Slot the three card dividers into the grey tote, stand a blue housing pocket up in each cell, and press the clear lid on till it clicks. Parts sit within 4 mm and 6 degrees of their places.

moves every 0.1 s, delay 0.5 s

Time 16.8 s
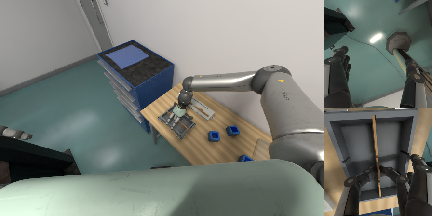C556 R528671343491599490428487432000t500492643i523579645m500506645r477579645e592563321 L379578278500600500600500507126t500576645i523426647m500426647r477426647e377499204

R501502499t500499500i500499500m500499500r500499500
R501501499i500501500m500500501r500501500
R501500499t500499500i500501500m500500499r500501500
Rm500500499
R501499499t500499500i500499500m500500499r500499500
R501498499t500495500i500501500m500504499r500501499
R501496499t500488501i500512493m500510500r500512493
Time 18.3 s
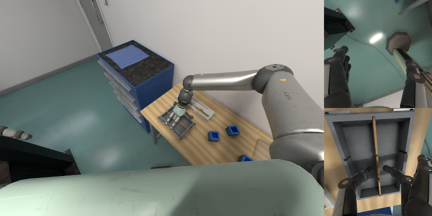C556 R528667343491599491428487432025t500478644i523594636m500520646r477595635e593560321 L379578278500600500600500507126t500576645i523426647m500426647r477426647e377499204

R547492514
R552493516501500499500r500501500
R556496517
R555499517
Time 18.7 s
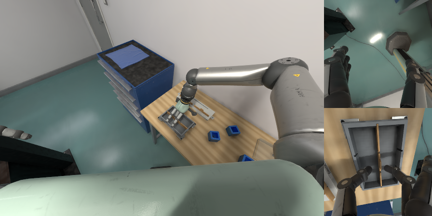C556 R533658345490599491428487431026t500477644i523600631m500521646r477601630e599554318 L379578278500600500600500507126t500576645i523426647m500426647r477426647e377499204

R552502516e514497490
R545506513e509499494
R533510510501500499500e504502498
R522512507
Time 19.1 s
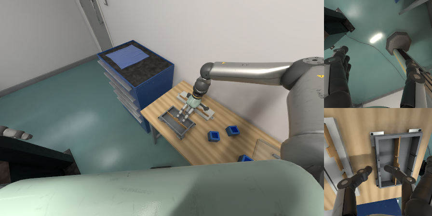C556 R553655351491599491428488431026t500477644i523602629m500521646r477603629e610551312 L379578278500600500600500507126t500576645i523426647m500426647r477426647e376500204

R511511503
R504508500
R501504499
hold
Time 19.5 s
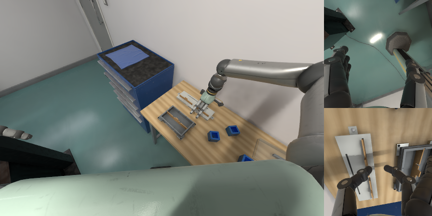C556 R574656358491599491428488432026t500477644i523602629m500521646r477603629e614551308 L379578278500600500600500507126t500576645i523426647m500426647r477426647e376500204

hold
hold
hold
hold
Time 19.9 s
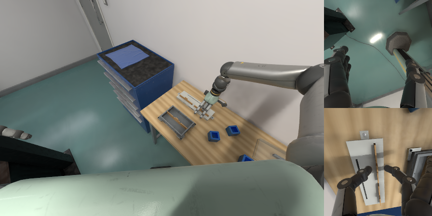C556 R579661360492599492428488431026t500477644i523602629m500521646r477603629e614552308 L379578278500600500600500507126t500576645i523426647m500426647r477426647e376499204

R499499499
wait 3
R500505499t500503500m500498500
R501512499500501500500t500504500m500496500
R501517499
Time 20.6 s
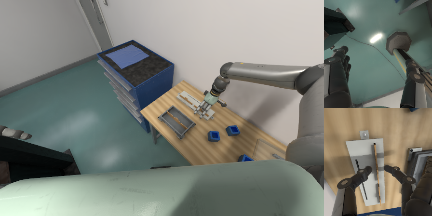C556 R578661360492599492428489431026t500477644i523602629m500521646r477603629e614552308 L379578278500600500600500507126t500576645i523426647m500426647r477426647e376499204

R501518499t500504500m500496500
R500514499t500504500m500496500
R500509498t500504500m500496500
R500504498t500504500m500496500
Rt500504500m500496500
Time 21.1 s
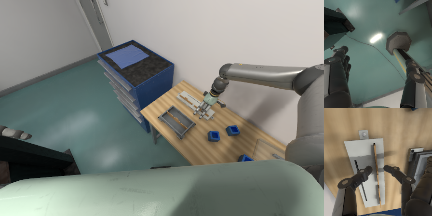C556 R578664360492599492428489432021t500480644i523602629m500519646r477603629e613555309 L379578278500600500600500507126t500576645i523426647m500426647r477426647e376499204

Rt500504500m500496500
Rt500504500m500496500
Rt500504500m500496500
Rt500504500m500496500
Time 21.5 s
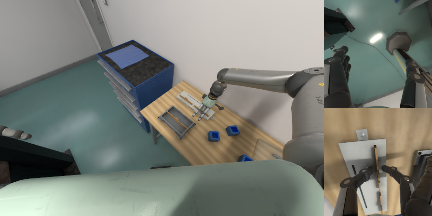C556 R578670359492599492428489432013t500484644i523602629m500515646r477603629e612557310 L379578278500600500600500507126t500576645i523426647m500426647r477426647e376499204

Rt500504500m500496500
Rt500505498i500499501m500491496
Rt500517491i500498502m500473484r500497503
Rt500527482i500495504m500460469r500494505
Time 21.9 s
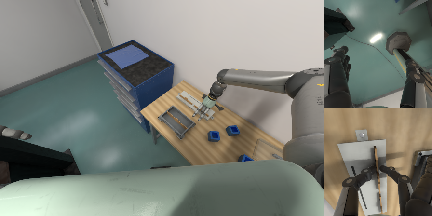C556 R578670360492599492428489432003t500488644i523602629m500510646r477603629e612557310 L379578278500600500600500507126t500576645i523426647m500426647r477426647e376499204

Rt500529480i500494505m500458466r500494505
Ri500494505r500494505
Rt500528482i500494505r500494505
R500498499i500493505r500494505
